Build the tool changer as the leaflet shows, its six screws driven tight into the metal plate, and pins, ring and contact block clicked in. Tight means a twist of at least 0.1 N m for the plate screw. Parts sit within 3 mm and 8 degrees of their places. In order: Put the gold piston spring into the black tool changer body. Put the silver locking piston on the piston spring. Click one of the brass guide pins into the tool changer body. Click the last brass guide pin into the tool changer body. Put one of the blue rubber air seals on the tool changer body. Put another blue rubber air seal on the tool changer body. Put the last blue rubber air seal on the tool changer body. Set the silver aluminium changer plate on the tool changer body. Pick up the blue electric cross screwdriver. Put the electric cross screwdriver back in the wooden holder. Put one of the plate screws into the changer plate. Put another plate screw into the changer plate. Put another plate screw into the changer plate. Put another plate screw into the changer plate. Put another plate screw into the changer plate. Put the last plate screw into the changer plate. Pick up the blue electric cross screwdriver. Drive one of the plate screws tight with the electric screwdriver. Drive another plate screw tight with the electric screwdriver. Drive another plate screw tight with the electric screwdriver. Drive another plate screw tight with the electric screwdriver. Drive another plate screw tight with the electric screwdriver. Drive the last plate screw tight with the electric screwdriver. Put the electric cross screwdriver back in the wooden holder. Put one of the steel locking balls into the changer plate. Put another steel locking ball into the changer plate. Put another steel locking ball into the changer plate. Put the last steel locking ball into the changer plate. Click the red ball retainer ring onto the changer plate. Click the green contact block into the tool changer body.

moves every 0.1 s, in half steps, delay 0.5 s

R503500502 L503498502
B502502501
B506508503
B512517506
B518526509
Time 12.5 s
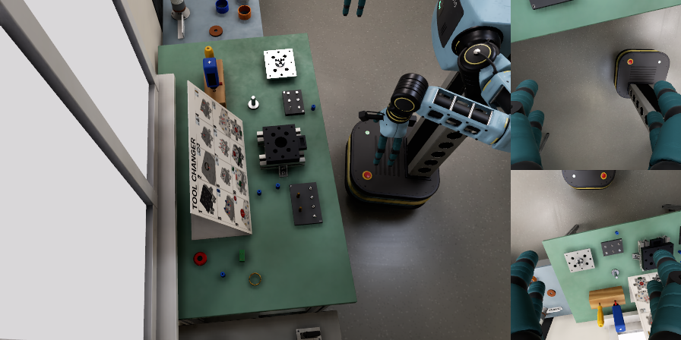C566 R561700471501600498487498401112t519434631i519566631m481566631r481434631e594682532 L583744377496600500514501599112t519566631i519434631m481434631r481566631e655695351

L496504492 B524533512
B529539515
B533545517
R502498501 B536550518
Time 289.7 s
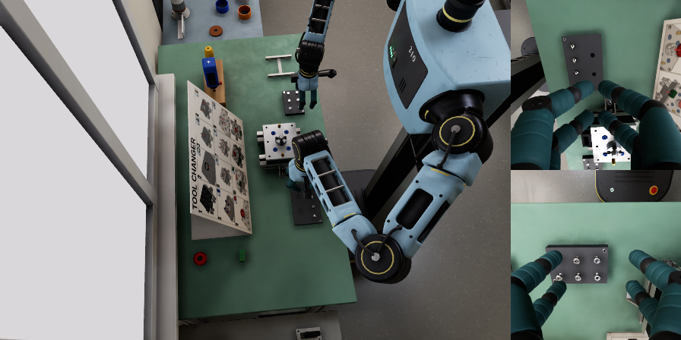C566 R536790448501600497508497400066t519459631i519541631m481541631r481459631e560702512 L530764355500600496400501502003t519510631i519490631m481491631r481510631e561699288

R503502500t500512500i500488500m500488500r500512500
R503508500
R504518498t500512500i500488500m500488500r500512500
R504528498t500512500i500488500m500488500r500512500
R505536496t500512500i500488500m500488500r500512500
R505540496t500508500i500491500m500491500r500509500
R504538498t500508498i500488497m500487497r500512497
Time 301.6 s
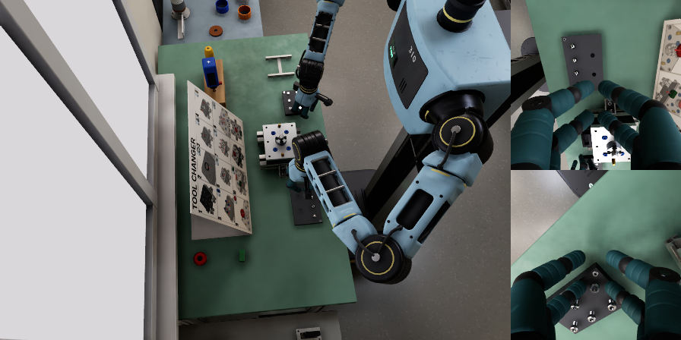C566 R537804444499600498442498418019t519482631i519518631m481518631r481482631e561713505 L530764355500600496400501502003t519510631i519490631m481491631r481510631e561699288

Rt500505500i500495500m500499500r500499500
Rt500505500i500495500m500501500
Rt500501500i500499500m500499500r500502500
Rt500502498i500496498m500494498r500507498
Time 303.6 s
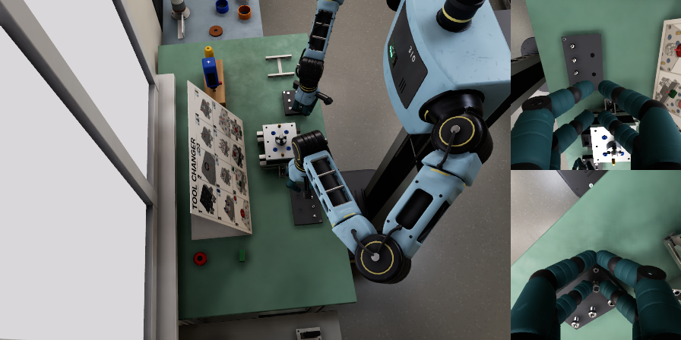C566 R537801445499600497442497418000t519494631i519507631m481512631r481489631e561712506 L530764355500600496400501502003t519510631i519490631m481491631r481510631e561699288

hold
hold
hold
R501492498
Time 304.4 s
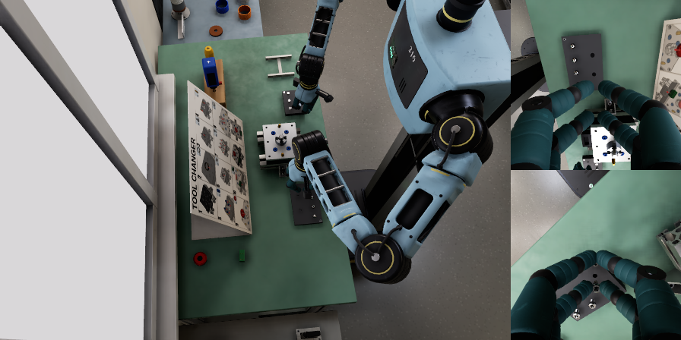C566 R536799445499600497442497418000t519494631i519507631m481512631r481489631e561711507 L530764355500600496400501502003t519510631i519490631m481491631r481510631e561699288

R500426480492500491500
R498428469493500490500
R497436458491500488500
R496452442491500488500
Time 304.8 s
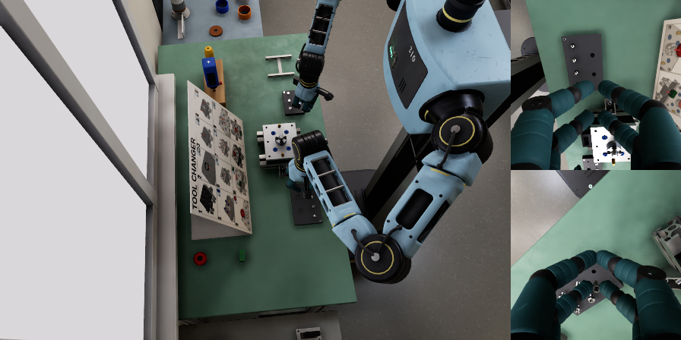C566 R536793444500600496442497418000t519494631i519507631m481512631r481489631e561709508 L530764355500600496400501502003t519510631i519490631m481491631r481510631e561699288

R496468429490500490500
R494484421492500491500
R493492415492500491500
R495494414492500491500e461532438
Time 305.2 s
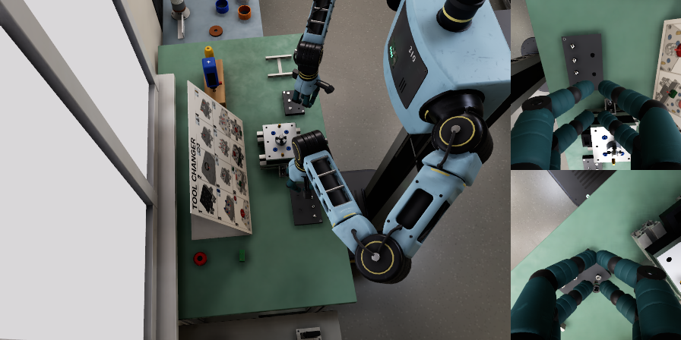C566 R535781439505600492442496419000t519494631i519507631m481512631r481489631e559706509 L530764355500600496400501502003t519510631i519490631m481491631r481510631e561699288

R493494412490500490500
R493496415490500490500
R492498417490500490500
R494500418490500493500
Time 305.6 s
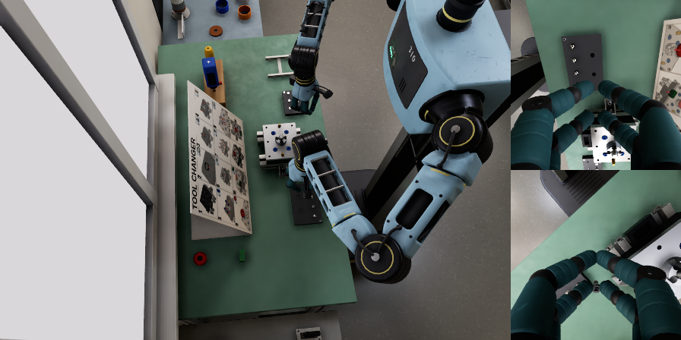C566 R534777426511599487442496419000t519494631i519507631m481512631r481489631e553712501 L530764355500600496400501502003t519510631i519490631m481491631r481510631e561699288

R494502421494500495500
R495508426
R495516436
R496522449497500500500
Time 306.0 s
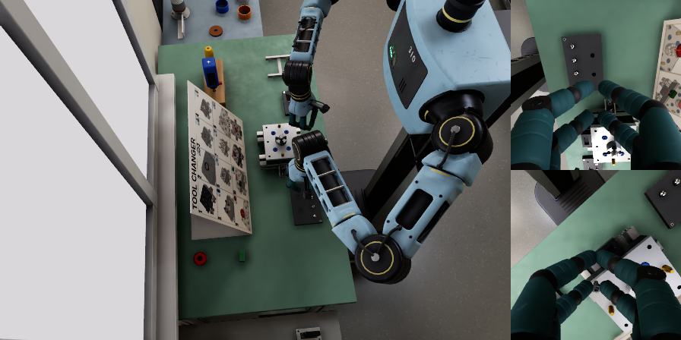C566 R532777411518597482441495419000t519494631i519507631m481512631r481489631e547717490 L530764355500600496400501502003t519510631i519490631m481491631r481510631e561699288

R495524464
R496520479
R497514488
hold
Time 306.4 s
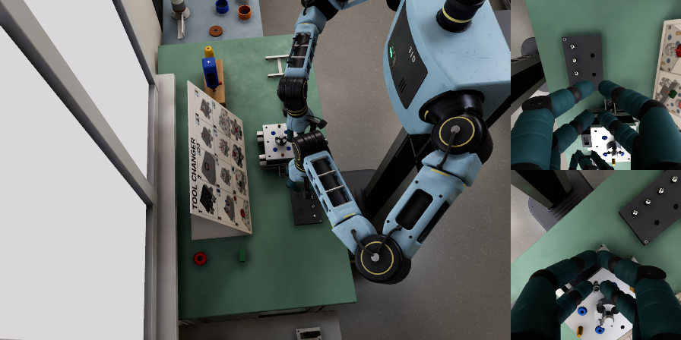C566 R531779398520596479441495419000t519494631i519507631m481512631r481489631e544720479 L530764355500600496400501502003t519510631i519490631m481491631r481510631e561699288

hold
R502500501
hold
hold
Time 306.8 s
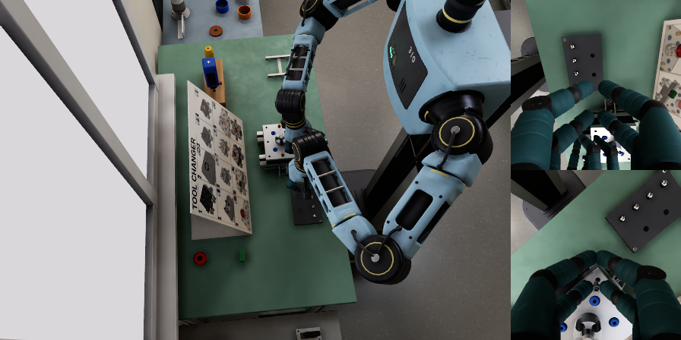C566 R530782392520596479442494419000t519494631i519507631m481512631r481489631e544722473 L530764355500600496400501502003t519510631i519490631m481491631r481510631e561699288

hold
hold
R502500504
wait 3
R502500501
R500504503
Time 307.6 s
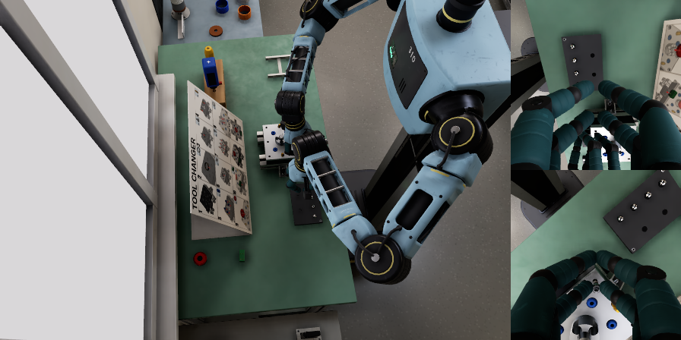C566 R530783392520596478441494419000t519494631i519507631m481512631r481489631e544722473 L530764355500600496400501502003t519510631i519490631m481491631r481510631e561699287

R502506501
R502508501
R502508501
hold
hold
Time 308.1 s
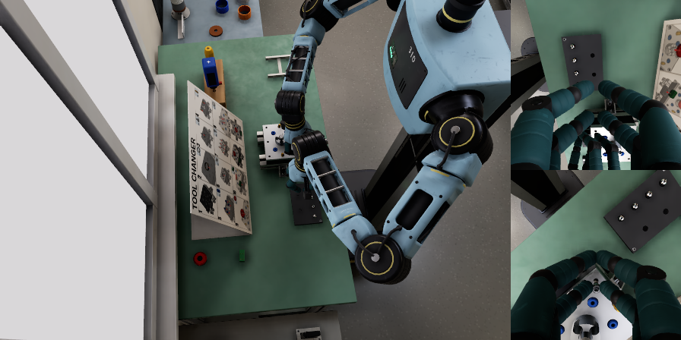C566 R529783392520596478442494419000t519494631i519507631m481512631r481489631e544722473 L530764355500600496400501502003t519510631i519490631m481491631r481510631e561699287

hold
hold
hold
R502500501
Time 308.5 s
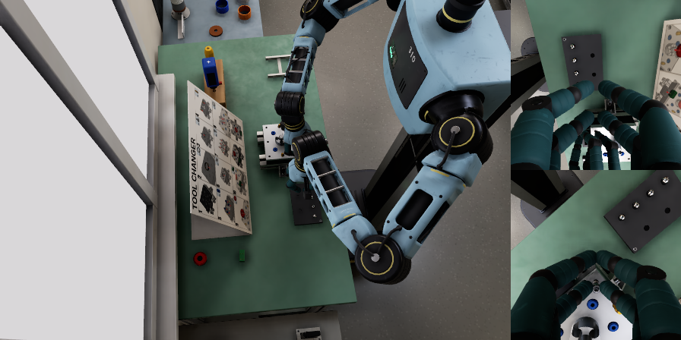C566 R529785392520596478442494419000t519494631i519507631m481512631r481489631e544723473 L530764355500600496400501502003t519510631i519490631m481491631r481510631e561699287

R502502501
hold
R502504501
R500504500
R500506500
R502504501
R500504503
R500504503
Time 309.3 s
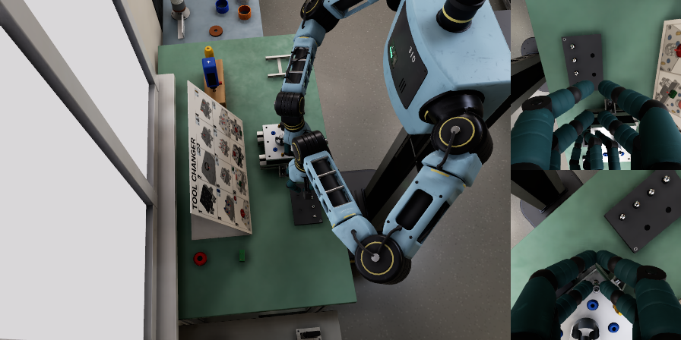C566 R529785392520596478441494419000t519494631i519507631m481512631r481489631e544723473 L530764355500600496400501502003t519510631i519490631m481491631r481510631e561699287

hold
hold
hold
Rt500502499
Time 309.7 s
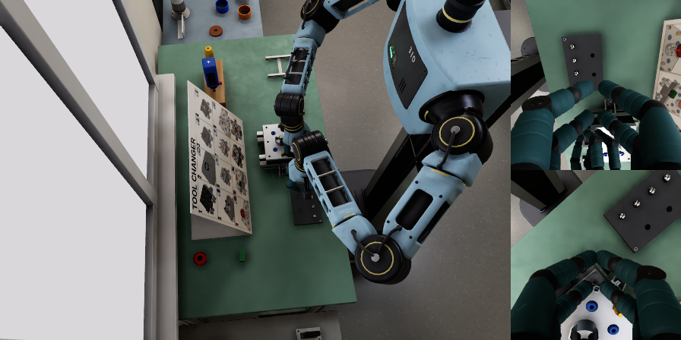C566 R529786392520596478441494419000t519494631i519507631m481512631r481489631e544723472 L530764355500600496400501502003t519510631i519490631m481491631r481510631e561699287

Rt500499500i500499499m500497499r500503499
Rt500493500i500506500m500502500r500497500
Rt500489500i500510500m500506500r500493500
Rt500490500i500510500m500506500r500493500
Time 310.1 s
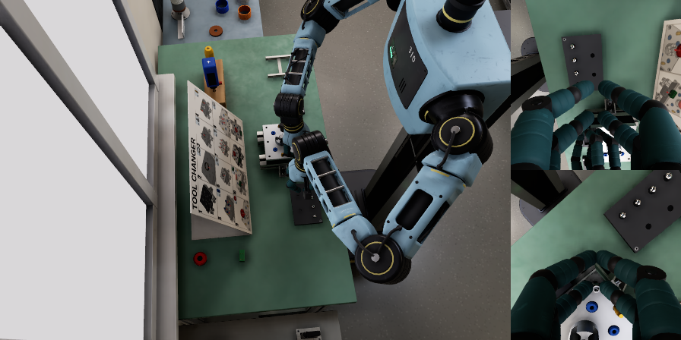C566 R529787392520596478442494419000t519494631i519507631m481512631r481489631e544723472 L530764355500600496400501502003t519510631i519490631m481491631r481510631e561699287

Rm500505500
hold
Rt500499500m500501500r500499500
hold
hold
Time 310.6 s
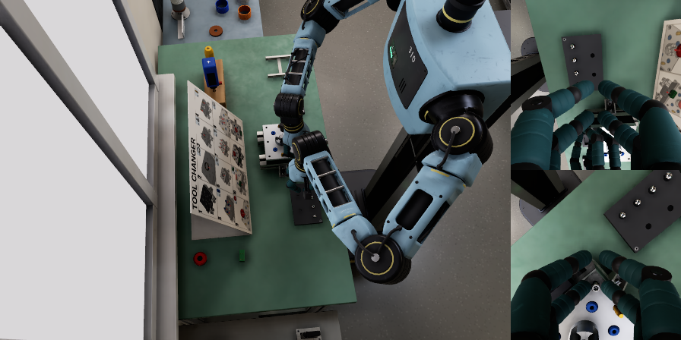C566 R529787392520596478442494419013t519485631i519514631m481516631r481484631e544723472 L530764355500600496400501502003t519510631i519490631m481491631r481510631e561699287

R503490502
R502476504
R500456517502500501500
R496444532
R492454561504500505500
R487474585507500508500
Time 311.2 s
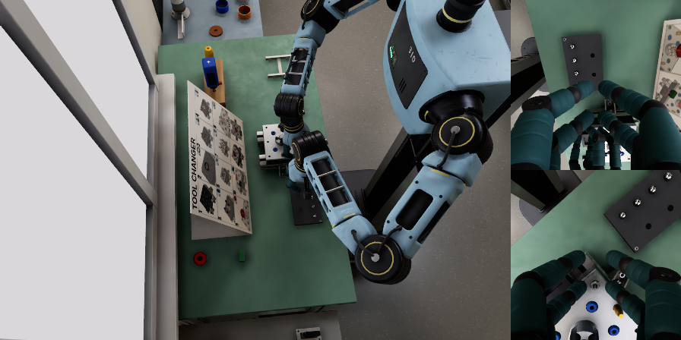C566 R529786393520596478441494419019t519482631i519518631m481518631r481482631e544723473 L530764355500600496400501502003t519510631i519490631m481491631r481510631e561699287

R485490604508500509500
R486496609511500508500e515464576
R486500609511500508500
R487502608510500510500
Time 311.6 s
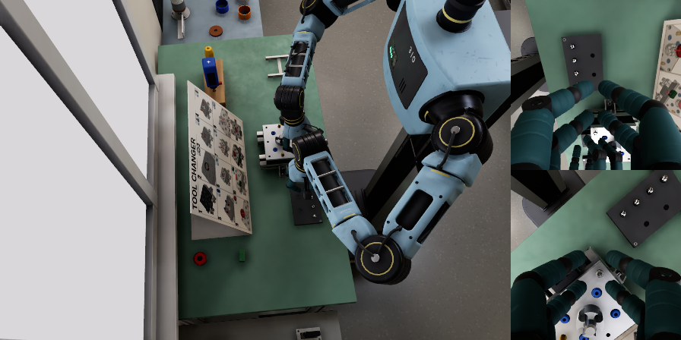C566 R528778397519596479441494419019t519482631i519518631m481518631r481482631e544720478 L530764355500600496400501502003t519510631i519490631m481491631r481510631e561699287

R488504606510500510500
R487506605510500510500
R484504605510500510500
R484504605510500510500
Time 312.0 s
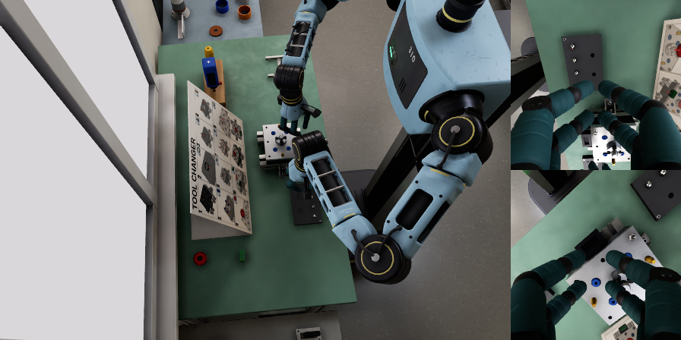C566 R525777416513598484442495419019t519482631i519518631m481518631r481482631e547715492 L530764355500600496400501502003t519510631i519490631m481491631r481510631e561699287

R488512606510500510500
R492524604511500508500
R491546593510500507500
R489562582508500506500
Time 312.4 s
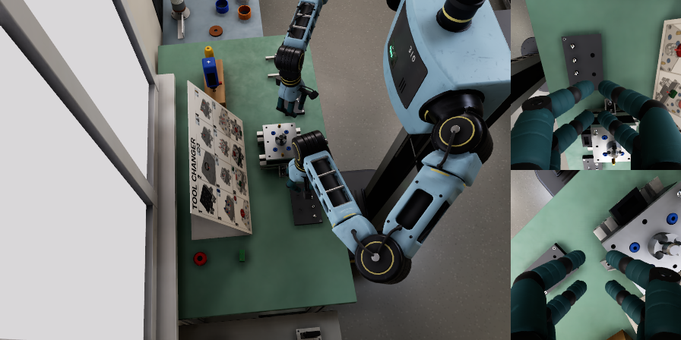C566 R523778434507599490442496419019t519482631i519518631m481518631r481482631e553708504 L530764355500600496400501502003t519510631i519490631m481491631r481510631e561699287

R490572567
R491570556
R494564545
R496554535500500503500
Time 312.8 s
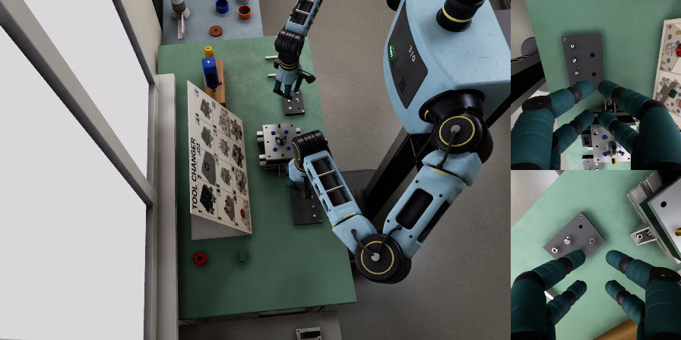C566 R520781452502600495442497419019t519482631i519518631m481518631r481482631e559702512 L530764355500600496400501502003t519510631i519490631m481491631r481510631e561699287

R499538524
R499522514
hold
R502502501
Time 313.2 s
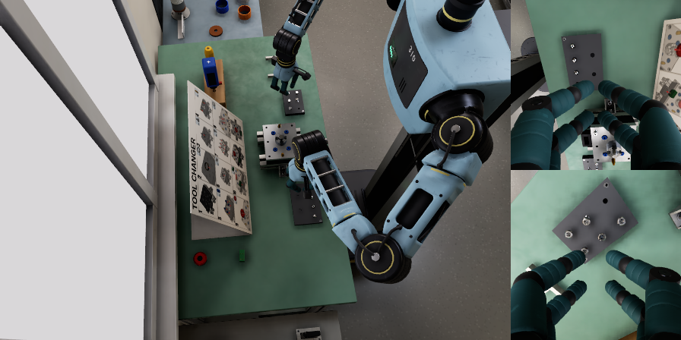C566 R518794463501600497442498418019t519482631i519518631m481518631r481482631e561703512 L530764355500600496400501502003t519510631i519490631m481491631r481510631e561699288

hold
hold
hold
hold
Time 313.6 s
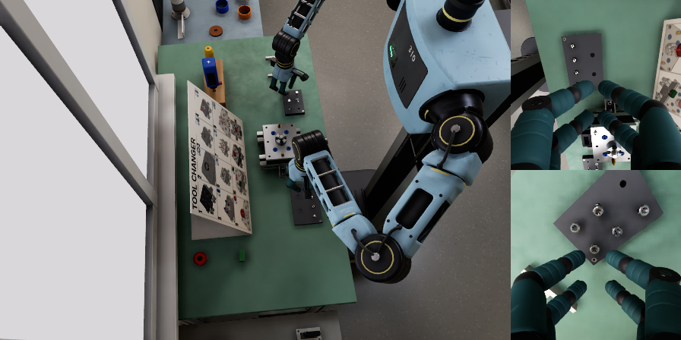C566 R518799466499600497442497418019t519482631i519518631m481518631r481482631e562704512 L530764355500600496400501502003t519510631i519490631m481491631r481510631e561699288

hold
R502498497
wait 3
R503500500
R504504501
R504508501
R503512500
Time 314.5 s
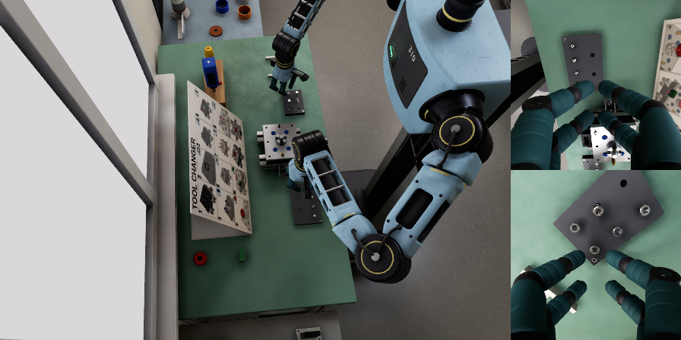C566 R518799466499600497442497418019t519482631i519518631m481518631r481482631e562704511 L530764355500600496400501502003t519510631i519490631m481491631r481510631e561699288

R503514500
R502516501
R502514501
R502510501
R503506500
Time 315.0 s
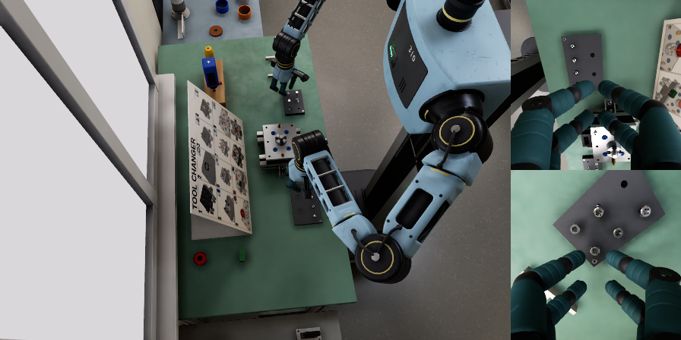C566 R518800466500600497442497418019t519482631i519518631m481518631r481482631e562705511 L530764355500600496400501502003t519510631i519490631m481491631r481510631e561699288

R503504500
hold
hold
hold
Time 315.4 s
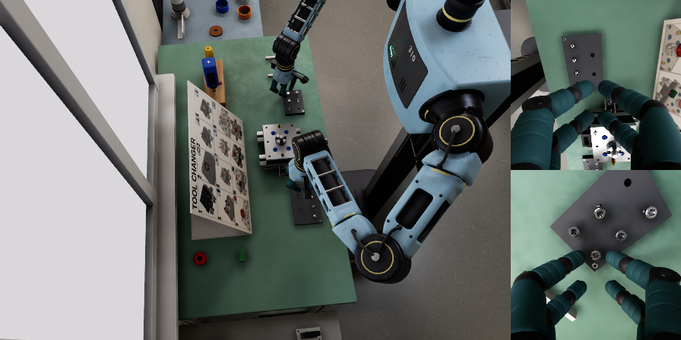C566 R518803466500600497442497418019t519482631i519518631m481518631r481482631e562706510 L530764355500600496400501502003t519510631i519490631m481491631r481510631e561699288

Rt500505500i500496500m500495500r500506500
hold
Ri500496500m500495500
Rt500505500i500496500m500495500r500506500
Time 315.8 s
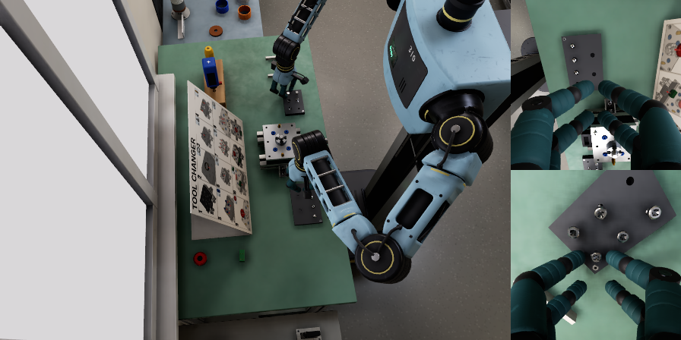C566 R518804466499600497442497418019t519482631i519518631m481518631r481482631e562706510 L530764355500600496400501502003t519510631i519490631m481491631r481510631e561699288

Rt500505500i500496500m500495500r500506500
Rt500505500i500496500m500495500r500506500
Rt500499500i500501500m500495500r500506500
Rm500495500
Rt500503499i500496499m500497499r500503499
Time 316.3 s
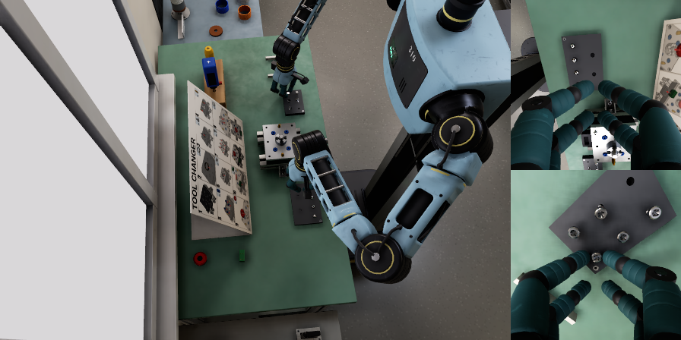C566 R518804466500600497442497418010t519487631i519514631m481513631r481488631e562706510 L530764355500600496400501502003t519510631i519490631m481491631r481510631e561699288

Rt500506498i500493498m500496497r500504497
hold
Rt500504499m500496498
hold
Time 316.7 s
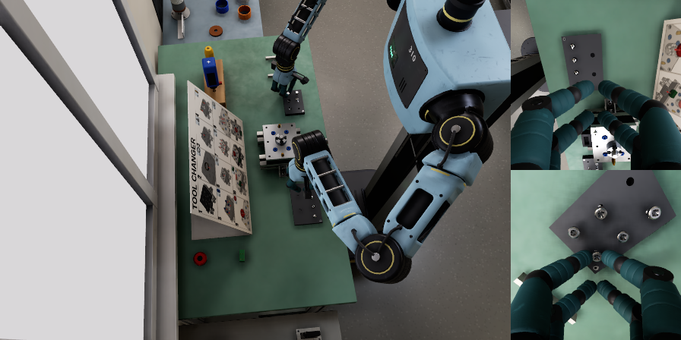C566 R518804466500600497442497418009t519488631i519514631m481508631r481494632e562706510 L530764355500600496400501502003t519510631i519490631m481491631r481510631e561699288

hold
R502498501
R500496500
R501490498
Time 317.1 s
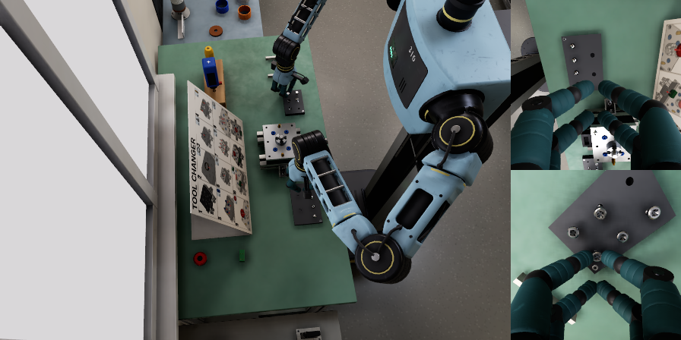C566 R518804466499600497442497418007t519490631i519513631m481507630r481494630e562706510 L530764355500600496400501502003t519510631i519490631m481491631r481510631e561699288

R503484500
R503482500
R502482501
R501484498
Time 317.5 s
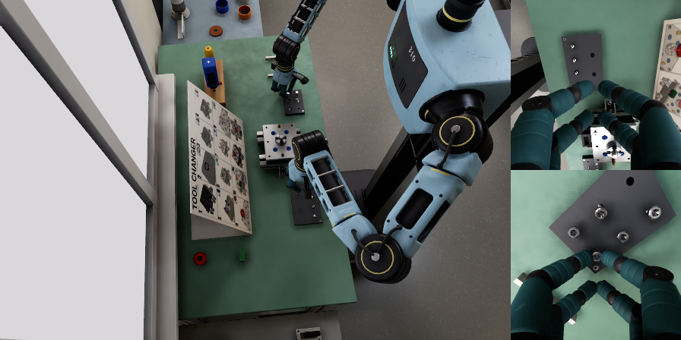C566 R518803466500600497442497418007t519490631i519513631m481507630r481494630e562706510 L530764355500600496400501502003t519510631i519490631m481491631r481510631e561699288

R502486501
R502490501
R502492501
hold
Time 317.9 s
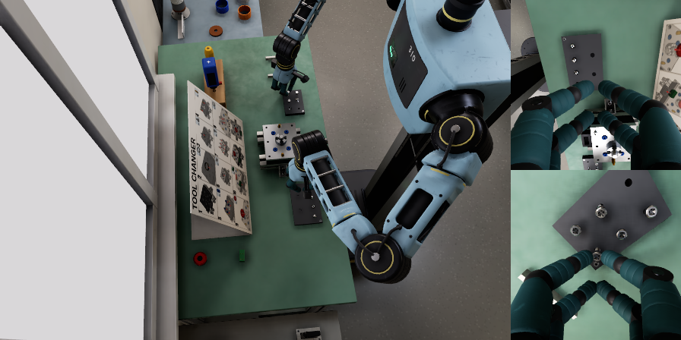C566 R518801466499600497442497418007t519490631i519513631m481507630r481494630e562705511 L530764355500600496400501502003t519510631i519490631m481491631r481510631e561699288

hold
hold
R501490498
R499480494
